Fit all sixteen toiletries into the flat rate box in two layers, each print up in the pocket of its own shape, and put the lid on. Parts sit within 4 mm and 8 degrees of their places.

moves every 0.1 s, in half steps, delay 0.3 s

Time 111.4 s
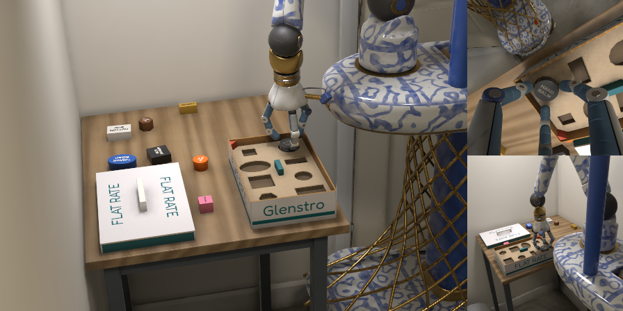C530 R523722654503600508423508436049t500469647i529517646m472516646e539586677

hold
R500500500
R494500502t500499500i501500500m499501500
R473496516e491502521
R448492533e484504535
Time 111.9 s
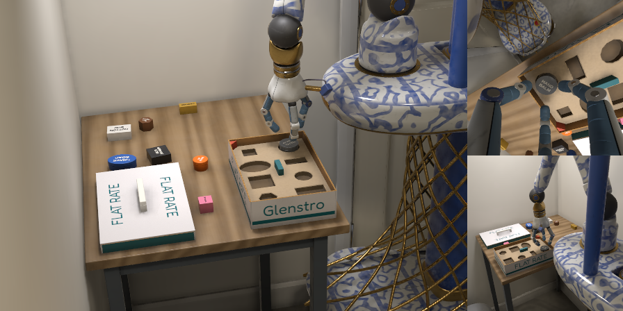C530 R523718654503600508423508436049t500467647i528516646m472516646e543583680

R419496551498500502500e473512546
R397504562e461520550
R386508569498500502500e455530553
R384510571496500502500e455536553
R386514573496500502500e455542553
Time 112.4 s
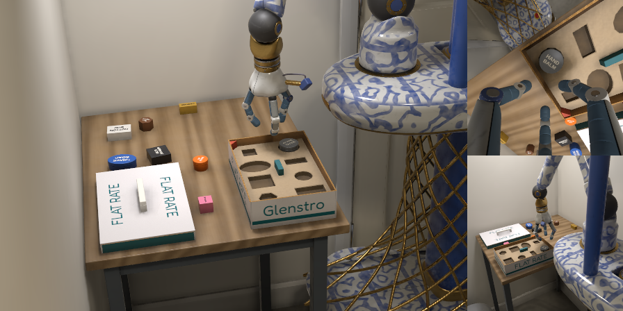C530 R510717662503600507423507436051t500466647i529516646m471517646e539585687

R386516573496500502500e455548551
R384518571496502504500e455554549
R384518571e455560547
R384518571498500504500
R386520569496500504500
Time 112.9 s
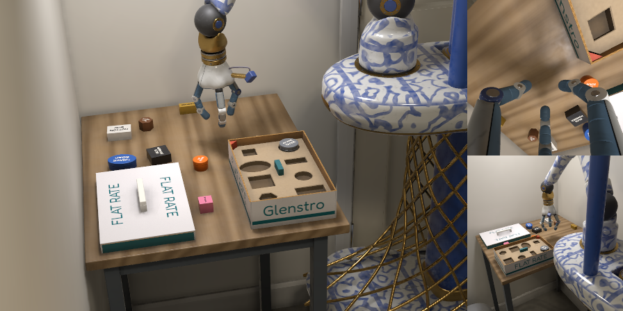C530 R475721683503600503423504436051t500466647i529516646m471517646e524599704

R386522569
R390522567498500504500
R405520558
R423518549
R444514533500502504500
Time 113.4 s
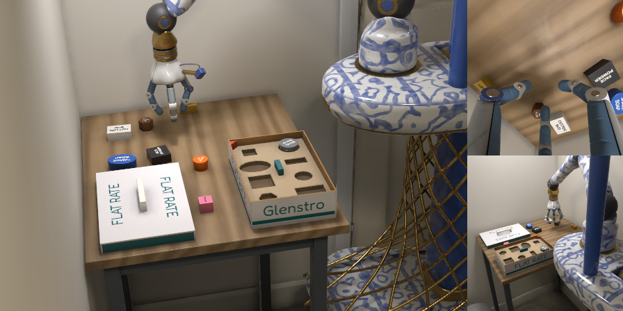C530 R448726700502600501423502436051t500466647i529516646m471517646e514616713

R461510520
R481506509
hold
hold
R500498498
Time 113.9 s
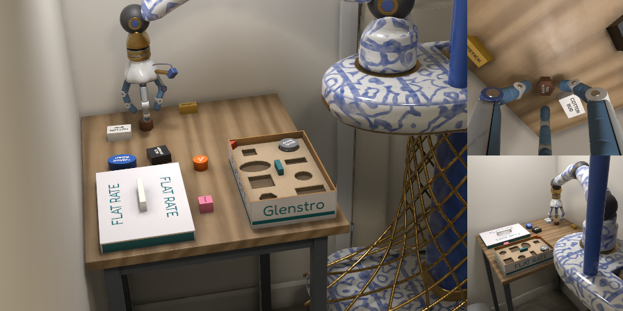C530 R432730711501600500422500437051t500466647i529516646m471517646e506636714

hold
hold
R498522500t500506500i496498500m504498500
R498542500
R498538498t500506500i496498500m504498500
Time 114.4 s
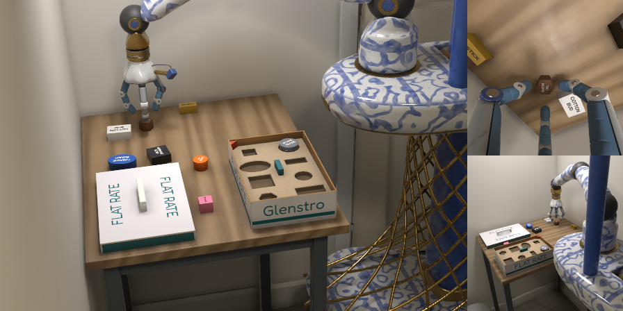C530 R431730711500600500422500437051t500466647i529516646m471517646e507636714

R500520498t500506500i496498500m504498500
R500508500t500506500i496498500m504498500
Rt500506500i496498500m504497500
Rt500506500i496498500m504497500
Rt500506500i496498500m504497500
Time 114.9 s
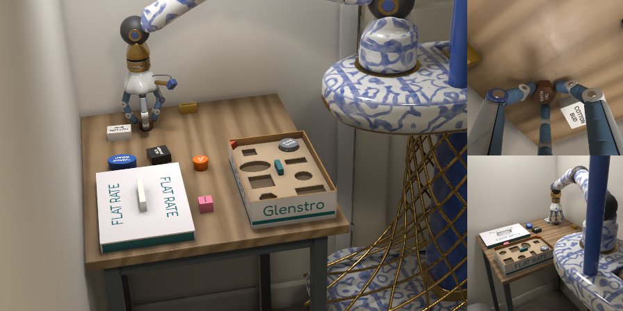C530 R431737710500600500422500437038t500475647i524514646m476514646e505641713

Rt500501499i500499500m501500500
R500496500t500504498i496497498m505497498
R502474496t500507496i491494496m509495496
R507452490500504500500t500510496i488493495m511493495
R528440462500510500500t500509496
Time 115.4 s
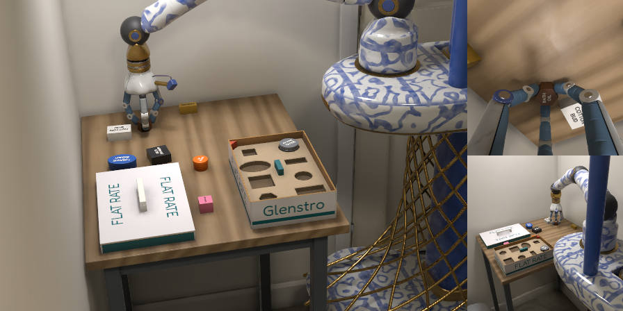C530 R431737710500600500422500437030t500480647i521513647m479513647e505641713

R548440433500514498500
R563448412500518498500i490494495
R568460402500524498500e530418468
R572470396498526498500
R574476394498528498500
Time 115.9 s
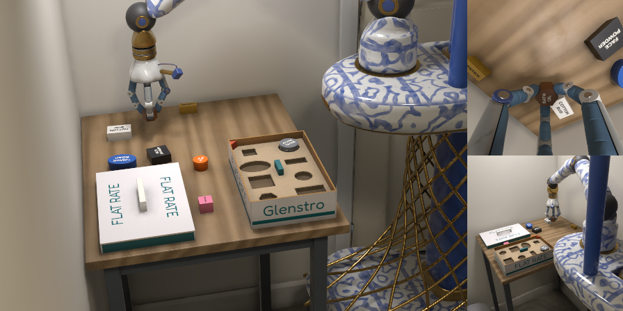C530 R440723698499600501416500445028t500481646i520512646m480512646e510621710

R576482393500532498500
R576484393500532498500
R576486393498532498500
R576488395500534498500
R576492393500534498500
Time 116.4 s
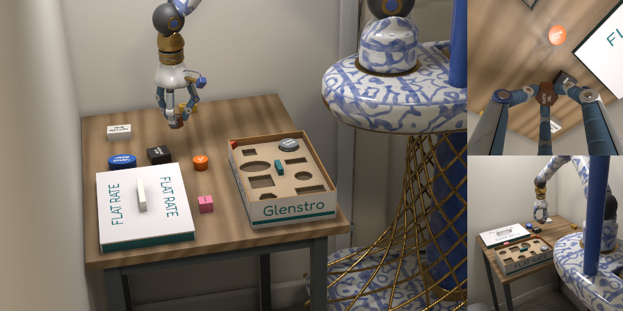C530 R459717669499600500405499470028t500481646i520512646m480512646e519604696

R574492394500534498500
R574494394498532498500
R574496396498532498500
R576496395500530498500e529494440
R574498396500528500500
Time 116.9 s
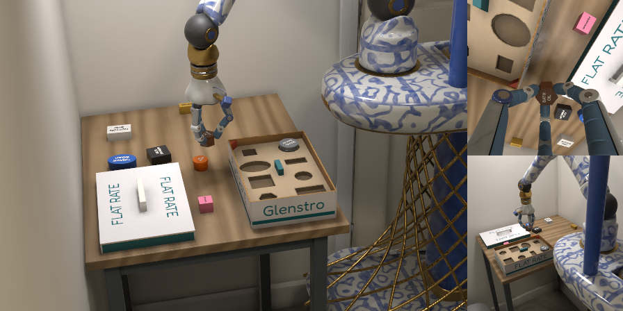C530 R480715640499600500400499502028t500481646i520512646m479512646e527597677

R572500398500526500500
R570500400500522500500
R561502414498518500500
R550504431498512498500
R535504450500508498500
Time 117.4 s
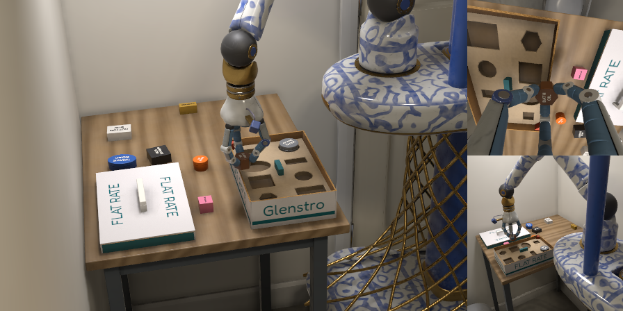C530 R497714615500600501403500525028t500481646i520512646m479512646e534596663

R522504469500506500500
R511502485t500508497m511494495
R504500496498500500500
hold
hold
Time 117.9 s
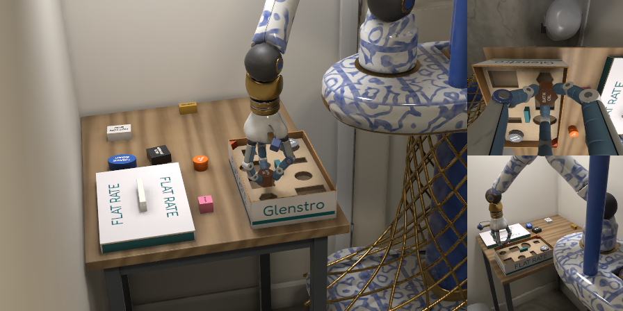C530 R508716600500600501406500534028t500481646i520512646m479512646e539598652

R500526502500502498500
R500548502
R500546502498502498500
R502532502
R502522502
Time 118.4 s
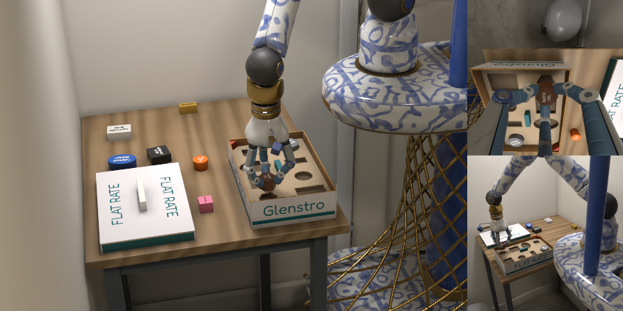C530 R508719600501600500406501535028t500481646i520512646m480512646e539600651

R500518500
R500510500
hold
hold
hold
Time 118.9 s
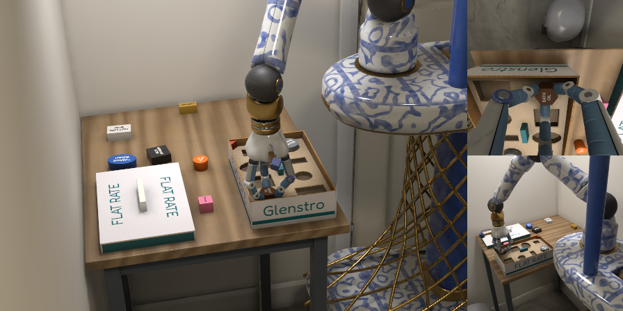C530 R508727600501600499406502535028t500481646i520512646m480512646e536605648

R500500500t500506498i492496497m508496497
Rt500502499i497499499m503499499
Rt500499500i501500500m499500500
Rt500499500i501501500m499501500
Rt500498500i501501500m498501500
Rt500498500i502501500m498501500
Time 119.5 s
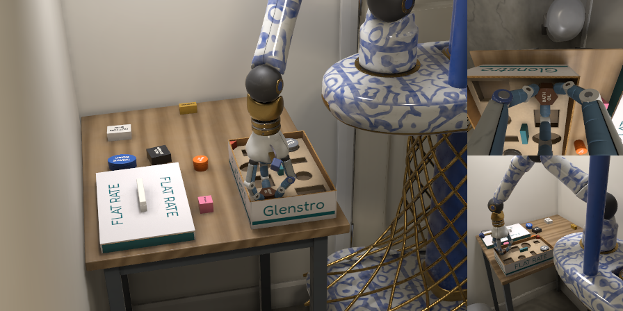C530 R508727600501600499406502535029t500480647i521512646m479512646e536605648

R500500500t500496500i503502500m496502500
Rt500497500i503502500m496502500
Rm496502500
hold
R500498500
R500484500
R500468500m501500501
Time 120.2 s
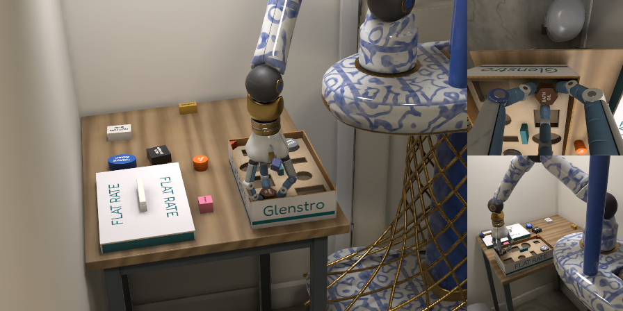C530 R508727600501600499406502535039t500475647i525514646m475514646e536605648

R500460500t500498499i499500500m503499500
R500460502502500500500i498499500
R498474500t500498500m502499500
Ri499499500m500499500
hold
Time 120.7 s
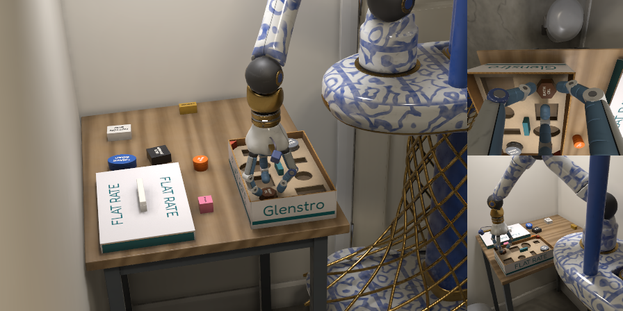C530 R508722600501600499406502535040t500475647i525515646m475515646e538601650

hold
R479494523500496500500t500497500i503502500m497502500
R455490547500490500500t500491500i508505500m493505500e474494540
R430492572500484500500t500486500i512507500m488507500
R413500589500478500500t500483500i515509500m485508500
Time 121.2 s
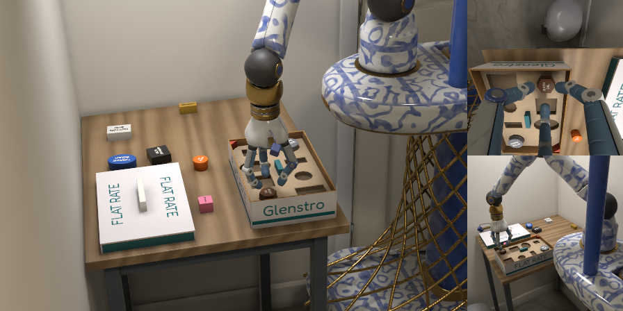C530 R508718600501600500406501535039t500473647i524514646m476514646e539600651

R406506598500470500500m489506500
R406508598500468502500t500494500
R406512598500466502500
R406516598500464502500
R404518600500464502500
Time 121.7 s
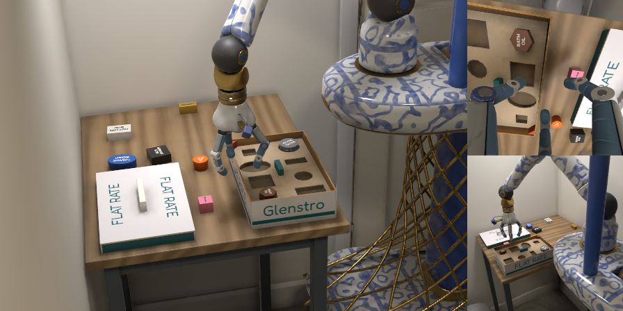C530 R487718622501600500401501515076t500453647i540523646m460523646e527601668

R406520598500466502500
R407522596500468502500
R409524591500470502500
R421526583500476502500
R438528566500484502500
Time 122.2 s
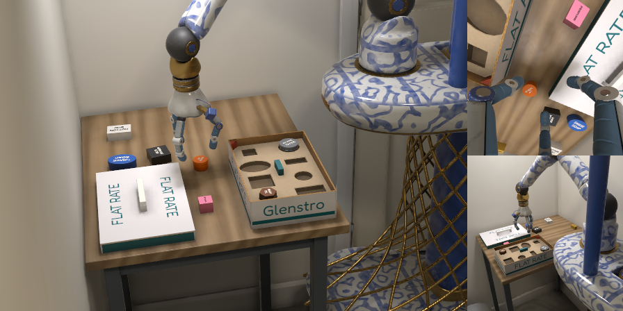C530 R463722647501600500401501485078t500453647i541524646m459523646e517609681

R457524545500490502500
R472518528500494502500e487530517
R487508513e495514510
R496502504e498502502
Re500498500
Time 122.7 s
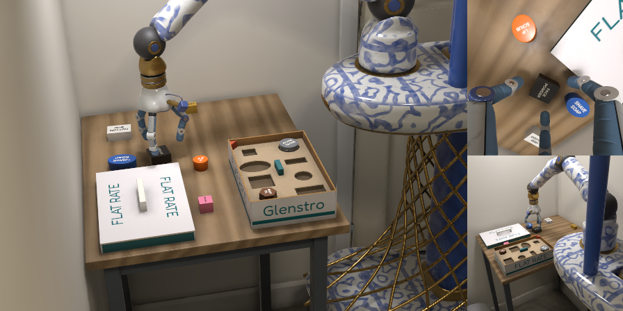C530 R445729666501600499406501466078t500453647i541524646m459523646e508623692

hold
hold
R500522500t500503500i498498500m502499500
R500542500t500505500i496497500m504498500
R500538500502498500500t500505500m504498500
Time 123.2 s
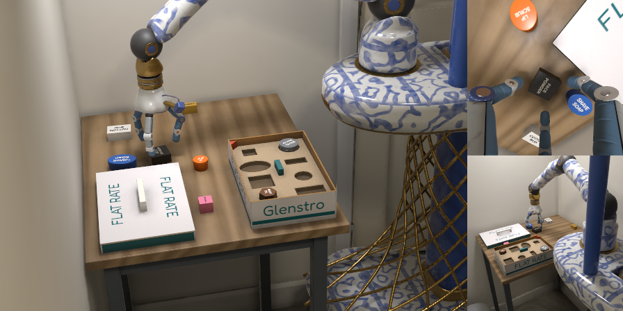C530 R443730668500600500406500465078t500453647i541524646m459523646e507625694

R500520500t500505500i496498500m504498500
R500508500t500505500i496498500m504498500
Rt500505500i496498500m504498500
Rt500505500i496498500m504498500
Rt500505500i496498500m504498500
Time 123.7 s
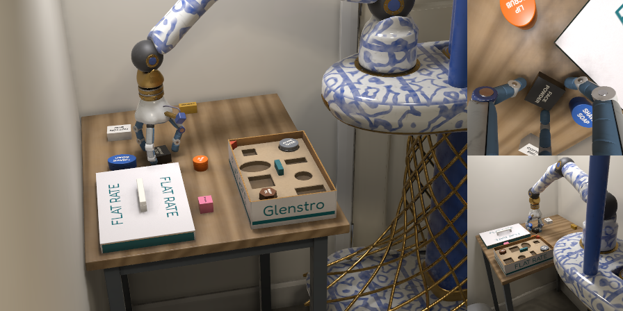C530 R443737668500600501407500464069t500458647i537521646m463521646e506629693

Rt500506500i496498500m504498500
Rt500505500i496498500m504497500
Rt500501500i500500501m500499500
Rt500503499i496497499m505497499
Rt500507497i491495497m509495497
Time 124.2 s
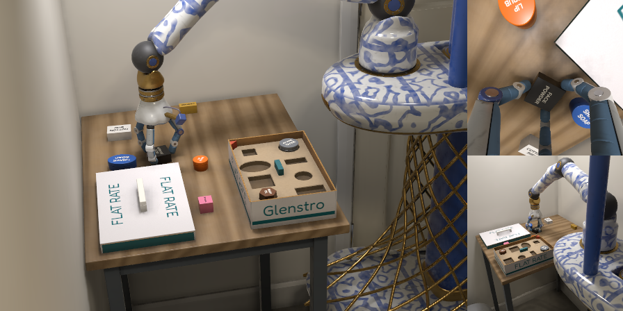C530 R443738668500600500407500464055t500467647i532519646m468519647e506630693

R502494500
R504474498t500507498i490495497m509496497
R512450491498502500500t500505499m509498498
R536438470498504502500
R563436448498506502500m510498498
R586446433498506502500i490497498
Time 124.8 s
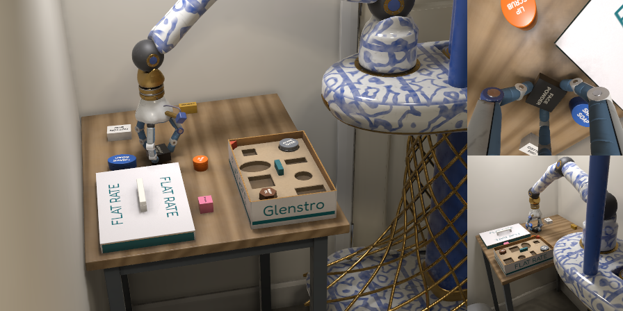C530 R443735668500600500407500464051t500470646i531517646m470516646e506628693

R598456424496508502500i490498498
R602466420496510502500
R604472420496510502500i490498498
R605478418494510502500t500502500i490498498m510498498e550450463
R605482418494510502500
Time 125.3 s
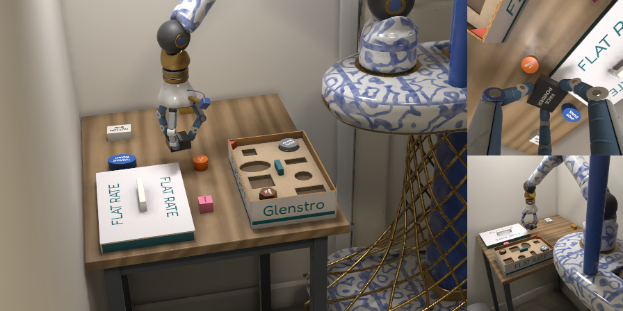C530 R460721654496600498405496470048t500472645i531516646m470517646e517607688

R604486420496508502500
R600490422496506500500
R586496433496506500500
R569500446i490498497
R550502461498502500500
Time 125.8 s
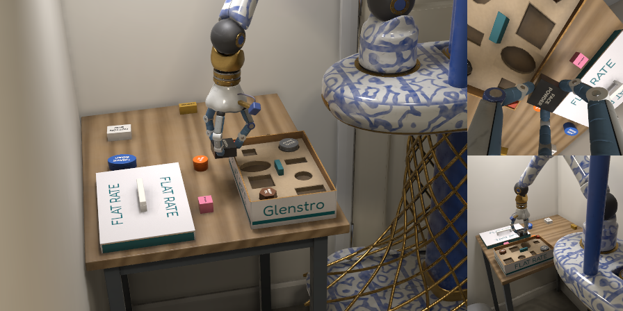C530 R491715629492599494403491480048t500472646i530517646m471517646e534592673

R533502474
R515502487i492498498
hold
Ri491498498
hold
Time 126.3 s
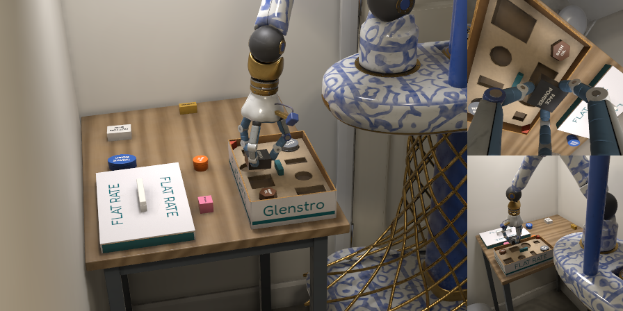C530 R505715618491599492402490483047t500472646i529517646m471517646e540590666

R502502500i490498498
R506514500502500502500m509499498
R508526500502502506500i491498498
R504528498t500501500i492498498
R500524500500500502500m509499498
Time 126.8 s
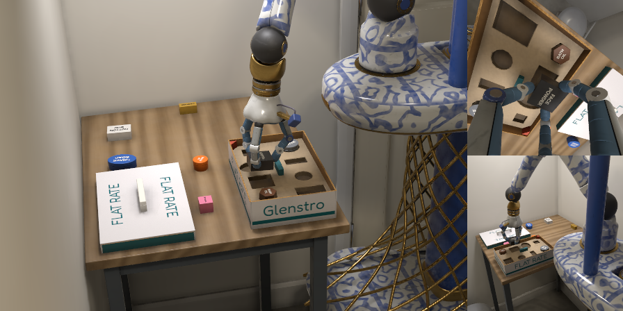C530 R506715618491599492402490483046t500472646i528517646m472516646e540590665

R498520500
R498520498
R498516498i490499497
R500508500t500500499
R502504504
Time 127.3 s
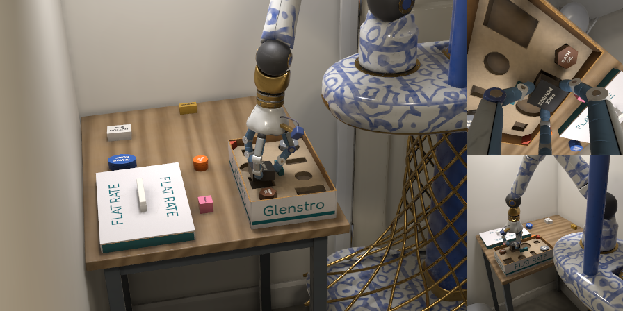C530 R506723617489599493402488483048t500472646i531517646m471517647e539594659

R504504506i489499498
R500508502504500496500t500503499i491496498m508495497
R496510498508500492500
R496510496511500489500
R496506494509500489500m508497498
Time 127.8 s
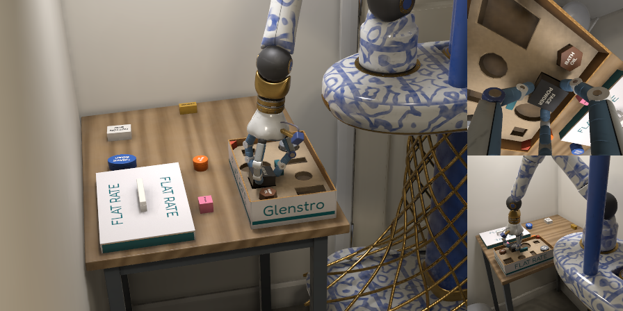C530 R507725618488599493402487483049t500472645i531517646m470517647e539594658

R498502496506500492500t500503499
Rm509498498
hold
hold
Rt500502500i495499499m504499499
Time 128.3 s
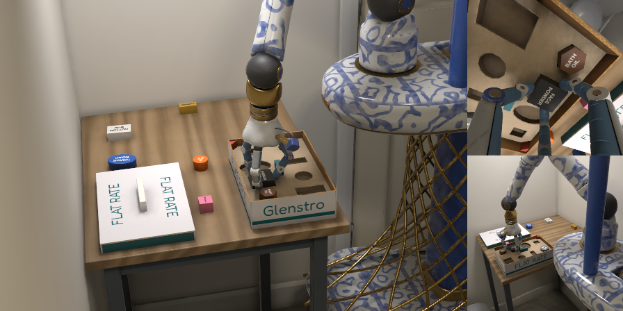C530 R506727617497600501402497482049t500472645i531516646m470516646e534599658

Rt500499500i499500500m500499500
Ri501500500m499500500
Rt500498500i501501500m499501500
Rt500498500i502501500m499502500
Rt500497500i502502500m498502500
Rt500492500i504503500m497503500
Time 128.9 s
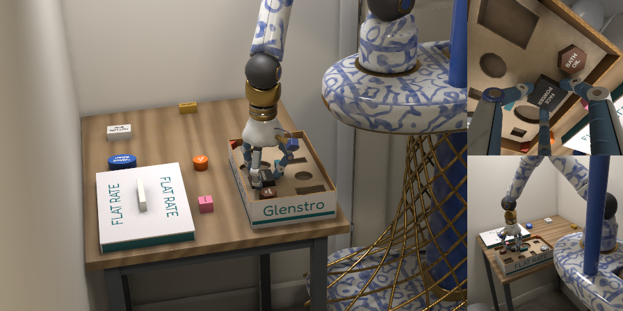C530 R506727617497600501402497482051t500471645i532517646m468516647e533599658

Rt500492501i502503500m498502500
Ri500501500
hold
R500490500
R500474500t500499500
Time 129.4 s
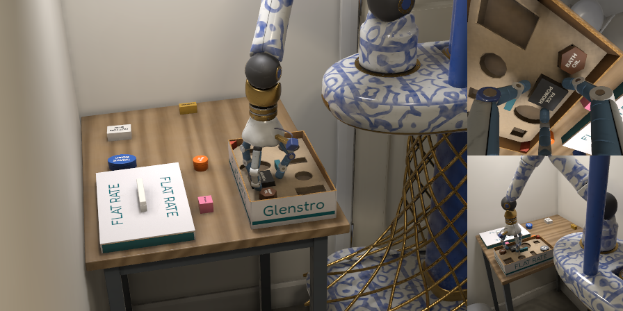C530 R506727617497600501402497482062t500463646i536519646m466519647e533599658

R502462500
R502460500
R500470500
R500484500
R500496500
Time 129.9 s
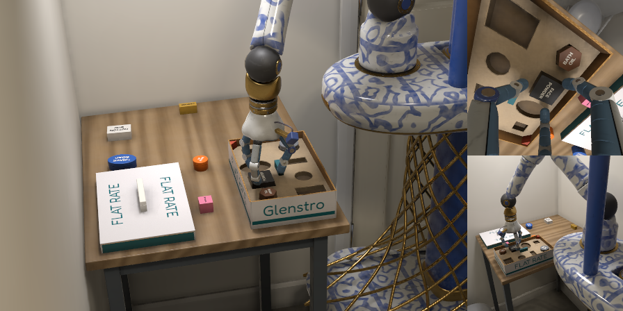C530 R506722617497600501402497482063t500461646i535520646m465519647e535596660

hold
hold
R476490495500492500500m501500500e485508511
R447484489500482500500t500504499i495498499m505498499
R417494483500470498500t500502500i498499500m502499500
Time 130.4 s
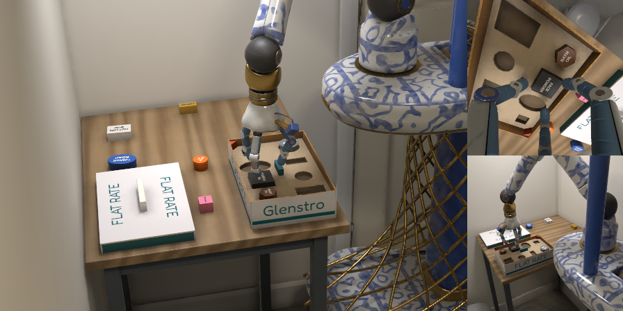C530 R506718617497600501402497482063t500461646i535520646m465519647e537594662

R396510474500456498500i498499500m502499500
R390534474500450496500t500504499i495497499m506497499
R401552478500452498500t500501500i499500500m501499500
R429558484498464500500t500504499i495497499m505497499
R461552490498476500500t500499501i501501501m498501501
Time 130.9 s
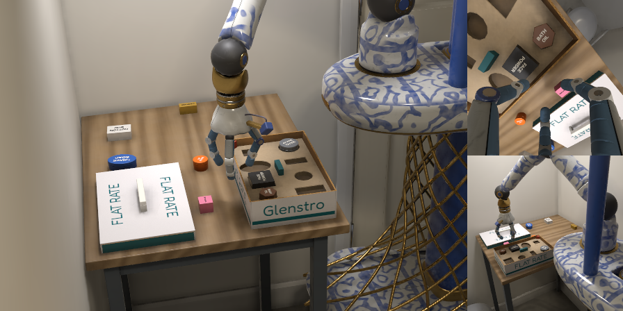C530 R484719612500600501412500452056t500464646i531518646m469518646e523608663

R484530497
hold
R500500500
hold
R500504500t500503500i498499500m503499500
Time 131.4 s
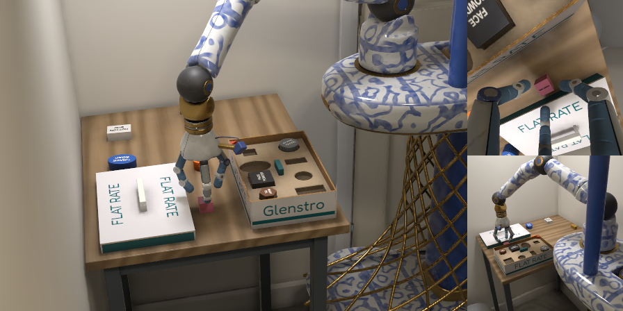C530 R473730610501600501423501436054t500464647i530518646m470517647e516621661

R500522500t500505500i496497500m505497500
R502540498t500505500
R502536498t500505500i496498500m505497500
R500520500t500505500i496498500m505497500
R500508502t500505500i496498500m505497500
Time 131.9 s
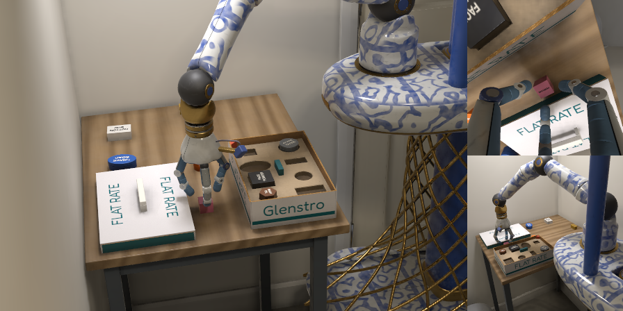C530 R473733610500600500423501436048t500468647i528516647m473516647e515622661

Rt500505500i496498500m505497500
Rt500505500i496498500m505497500
Rt500499500i496498500m501500500
Ri496497500
Rt500499499i496497500
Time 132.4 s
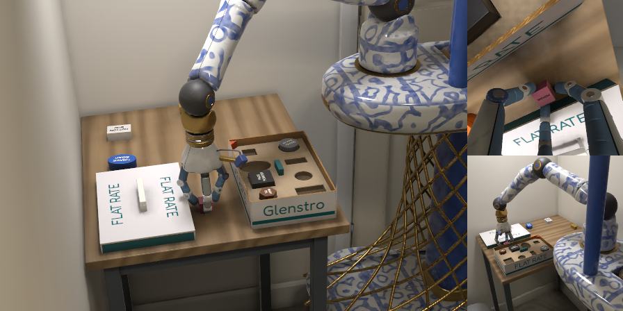C530 R473737609500600500423500436034t500475647i522513647m479513647e514626660

Ri496497500m500499499
Ri496498500
Ri495498500
Ri499500500m501499500
Rt500504499i496498498m506497498
